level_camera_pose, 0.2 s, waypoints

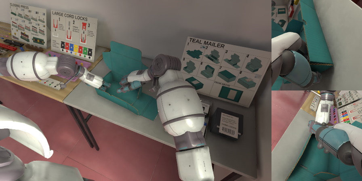R -15 610 528, -4 100 4, -85 -6 53, 0, tips 84 117 98, 33 100 130, 7 105 138. L -243 717 680, 6 88 48, -95 -9 29, 16, tips 19 -50 152, 31 -84 155, 6 -90 153. Base. Camera 1548, -2 74 67, 100 3 0
R496653382496600504415494553000t500500500i500500500m500500500 L439679420506588548405491529016t500500500i500500500m500500500 B500500500

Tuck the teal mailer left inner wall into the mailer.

R498654375501600501409500542000m500499499 L439680420506588548405490529047t502523501i499491500m500488501
